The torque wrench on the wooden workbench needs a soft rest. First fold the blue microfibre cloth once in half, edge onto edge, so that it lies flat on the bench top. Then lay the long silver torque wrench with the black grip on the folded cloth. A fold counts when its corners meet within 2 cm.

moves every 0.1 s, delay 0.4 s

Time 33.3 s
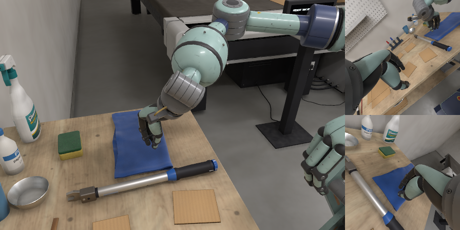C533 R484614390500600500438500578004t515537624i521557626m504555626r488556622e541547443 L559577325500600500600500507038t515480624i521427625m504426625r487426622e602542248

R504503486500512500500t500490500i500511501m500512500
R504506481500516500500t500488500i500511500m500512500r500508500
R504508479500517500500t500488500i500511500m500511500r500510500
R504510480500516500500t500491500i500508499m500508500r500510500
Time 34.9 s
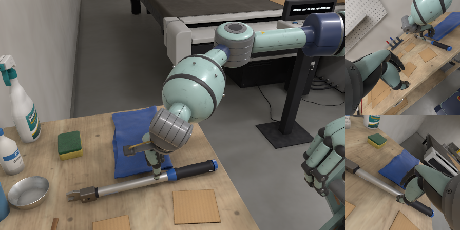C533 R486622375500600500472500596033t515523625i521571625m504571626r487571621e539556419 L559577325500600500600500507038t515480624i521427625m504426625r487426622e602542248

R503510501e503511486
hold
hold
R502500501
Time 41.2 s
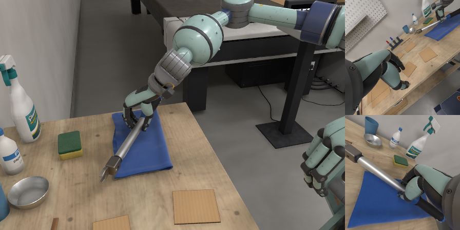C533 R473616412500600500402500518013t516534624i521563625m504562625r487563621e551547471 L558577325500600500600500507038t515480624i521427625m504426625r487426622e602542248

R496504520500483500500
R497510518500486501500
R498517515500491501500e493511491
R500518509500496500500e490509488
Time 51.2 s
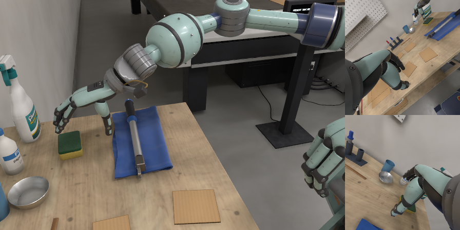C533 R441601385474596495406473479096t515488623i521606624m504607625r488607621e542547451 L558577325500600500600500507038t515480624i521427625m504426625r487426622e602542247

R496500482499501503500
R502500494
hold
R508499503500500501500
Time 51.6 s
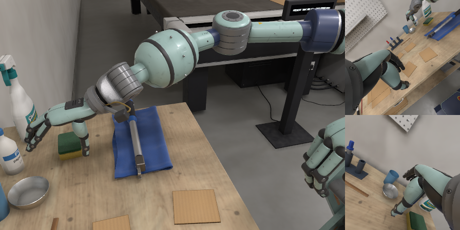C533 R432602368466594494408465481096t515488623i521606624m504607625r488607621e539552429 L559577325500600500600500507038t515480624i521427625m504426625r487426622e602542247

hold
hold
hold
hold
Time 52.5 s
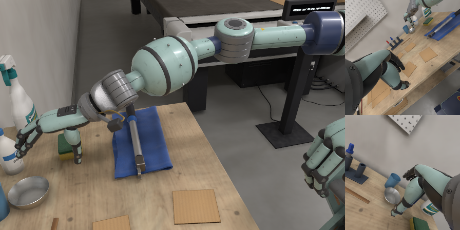C533 R429602365464593493409463482096t515488623i521606624m504607625r488607621e539554421 L559577325500600500600500507038t515480624i521427625m504426625r487426622e602542247

R508498502
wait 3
Rt515494498i500496501r500496500
Rt514485494
Rt513484493
Rt512486491
Rt514492493
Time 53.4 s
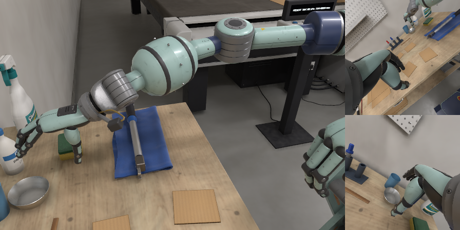C533 R429602365464593493409463482096t516488622i521606624m504607625r488607621e539554421 L559577325500600500600500507038t515480624i521427625m504426625r487426622e602542247

Rt514493493
Rt515498494
Rt515499494
Rt513499494
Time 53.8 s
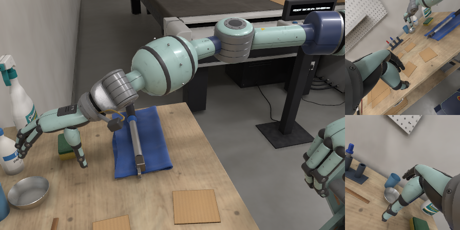C533 R429602365464593493409463482096t535472615i521602625m504607625r488603621e539554421 L559577325500600500600500507038t515480624i521427625m504426625r487426622e602542247

Rt509500496
Rt510501496
Rt509501496
R508499502t510501495
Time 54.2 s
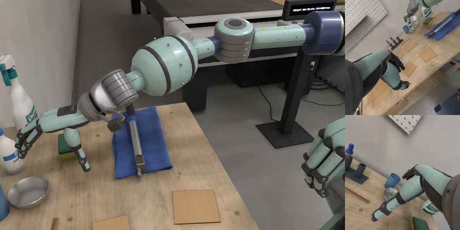C533 R429602365464593493409463482096t556469607i521602625m504607625r488603621e539554421 L559577325500600500600500507038t515480624i521427625m504426625r487426622e602542247

R508503502t512501493e502512482 L502503501e499509500
R508510502t512502493e502519482 L502511501e499516500
R508518501t513502491e502527482 L502519501e499523500
R508524501t513501489e502533482 L501524501e499528500
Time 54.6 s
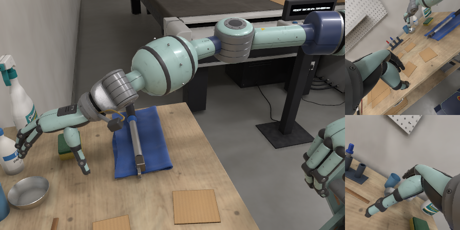C533 R429602365464593493409463482096t567470603i521602625m504607625r488603621e539554421 L559577325500600500600500507038t515480624i521427625m504426625r487426622e602542247

R507523502t513502488e502533482 L501523500e499529500
R507519502t512502488e502530483 L501519500e499525500
R508516502t510502488e502528484 L502517501e499523500
R509516502t510503488e502528484 L502517501e500522500
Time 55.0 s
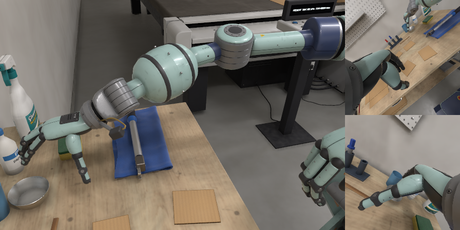C533 R429609365464593493409463482096t582474595i521602625m504607625r488603621e539558421 L559584325500600500600500507038t515480624i521427625m504426625r487426622e602547247

R508517503t509503488e502528484 L502517501e499523500
R508516502t507503491e502526484 L501516501e499522500
R508514502t508504488e502524484 L501514501e499521501
R507513502t508505488e502524484 L502514501e499520500
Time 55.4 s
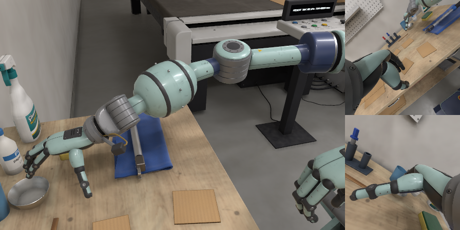C533 R429618365464593493409463482096t598479580i521602625m504607625r488603621e539568420 L559593325500600500600500507038t515480624i521427625m504426625r487426622e602556247

R508509502t507505486e502523485 L502511501e500518501
Rt506504485
Rt505502486
Rt503502492
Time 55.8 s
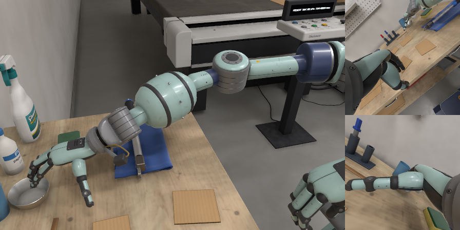C533 R429626365464593493409463482096t609485567i521602625m504607625r488603621e539575420 L558600324500600500600500507038t515480624i521427625m504426625r487426622e602564247

Rt503503491
Rt503505486 L502500501
R507502501t503506486
R506506502t503505488
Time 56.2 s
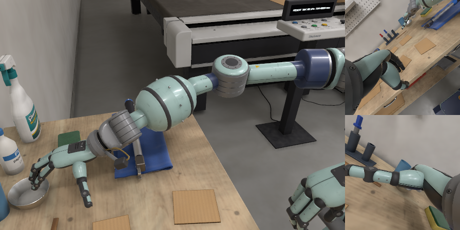C533 R429627365464593493409463482096t617493551i521602625m504607625r488603621e539578421 L558602325500600500600500507038t515480624i521427625m504426625r487426622e603567247

R506511502
R507515503
R508516502
R508512502
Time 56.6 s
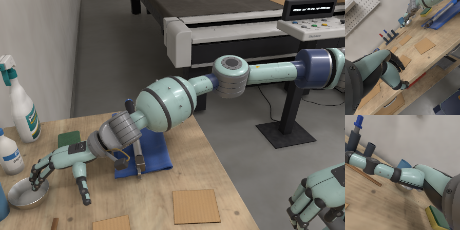C533 R429628365464593493409463482091t621499536i521602625m504607625r488603621e539579420 L559602325500600500600500507038t515480624i521427625m504426625r487426622e602567247

R509508502
R511502502
R515500501t499495497i500497501
R517499502i500495502
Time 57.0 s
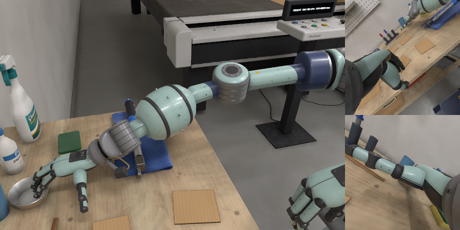C533 R429635365464593493409463482083t623506535i521602625m504607625r488603621e540583418 L559602325500600500600500507038t515480624i521427625m504426625r487426622e602567247

R518499502i500499500e500501502
R519500502e501498503
R520500501500500500500i500504498
R520499500i500507498
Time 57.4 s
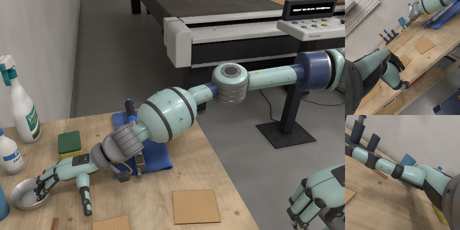C533 R430637364464593493409463482086t623503533i521601625m504607625r488603621e540584419 L559602325500600500600500507038t515480624i521427625m504426625r487426622e602567247

R520500500500500500500i500507498
R518500501
R515500501i500499500
R512500500
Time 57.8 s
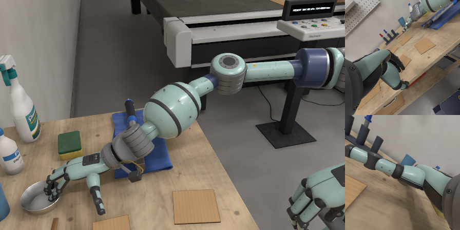C533 R438637364463593493409462482087t622501532i521600626m504607625r488603621e539580429 L559602325500600500600500507038t515480624i521427625m504426625r487426622e602567247

R510500500
R507500501
R505499501
hold
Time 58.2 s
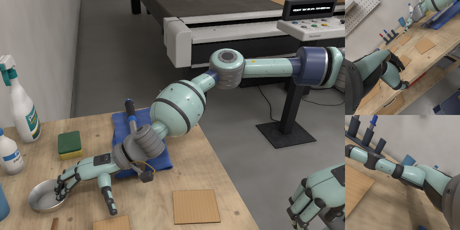C533 R443637364463593493409462482089t622501532i521603625m504607625r488603621e539579433 L559602325500600500600500507038t515480624i521427625m504426625r487426622e602567247

hold
hold
hold
hold
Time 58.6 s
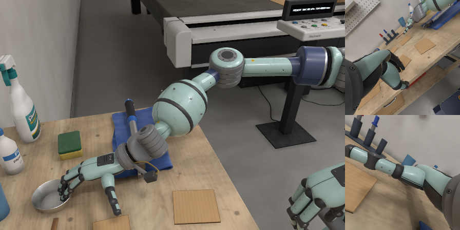C533 R444637364463593493409462482088t622501532i521602625m504607625r488603621e539579435 L559602325500600500600500507038t515480624i521427625m504426625r487426622e602567247

R502500501
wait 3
R502498501
R501494501
R501485500
R503476501e500491490
R507466504e501484497
R513459507e502480504
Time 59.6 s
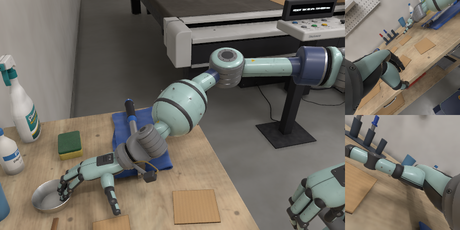C533 R444636364463593493409463482088t622501532i521602625m504607625r488603621e539579434 L559602325500600500600500507038t515480624i521427625m504426625r487426622e602567247

R523462514501500497500
R531468520501500494500
R536472524501500493500
R538475525501500493500
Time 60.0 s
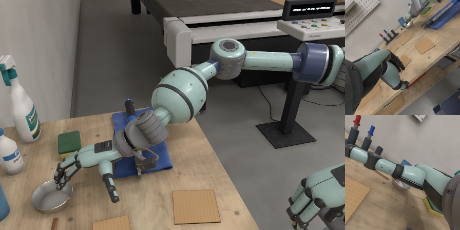C533 R445625365463593493409462482088t622501532i521602625m504607625r488603621e540572436 L558602325500600500600500507038t515480624i521427625m504426625r487426622e602567247

R538475525501500493500e510485523
R538475524502500493500e511484520
R537476524502500494500e511488519
R535478523501500494500e511491518
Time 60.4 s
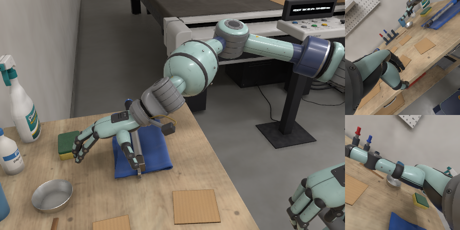C533 R458611374470595494407469481088t622501532i521602625m504607625r488603621e543562449 L559602325500600500600500507038t515480624i521427625m504426625r487426622e602567247

R529481519501500495500
R522485514501500496500
R513492507
hold
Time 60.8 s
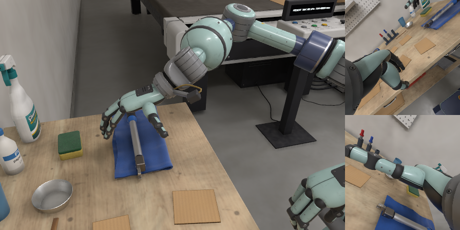C533 R473601384477597496405477481088t622501532i521602625m504607625r488603621e550555463 L559602325500600500600500507038t515480624i521427625m504426625r487426622e602567247

R502499501
R501499501
hold
hold
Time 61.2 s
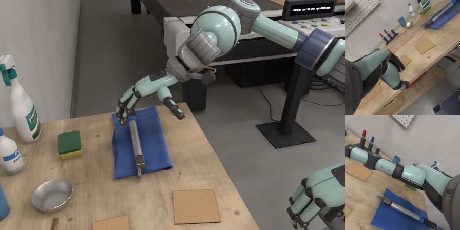C533 R481596389482598497404481480088t622501532i521602625m504607625r488603621e555552470 L559602325500600500600500507038t515480624i521427625m504426625r487426622e602567247

hold
hold
hold
hold
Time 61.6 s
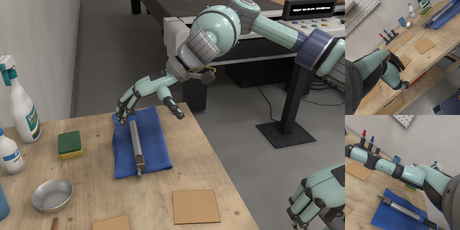C533 R481596389482598497404482480088t622501532i521602625m504607625r488603621e555552471 L559602325500600500600500507038t515480624i521427625m504426625r487426622e602567247

hold
R502499500
hold
hold
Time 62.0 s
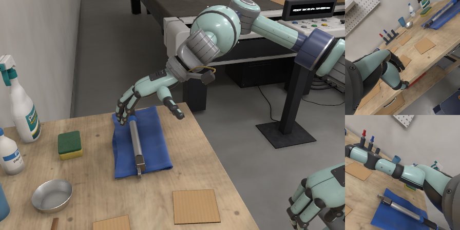C533 R481596389482598497404482480088t622501532i521602625m504607625r488603621e555552470 L559602325500600500600500507038t515480624i521427625m504426625r487426622e602567247

hold
hold
hold
hold
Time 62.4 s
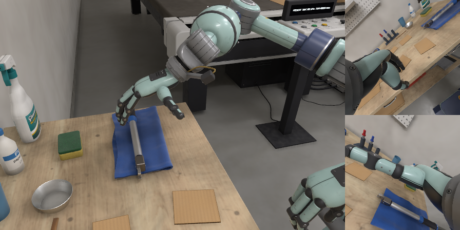C533 R481596389482598497404482480088t622501532i521602625m504607625r488603621e555552470 L559602325500600500600500507038t515480624i521427625m504426625r487426622e602567247

done
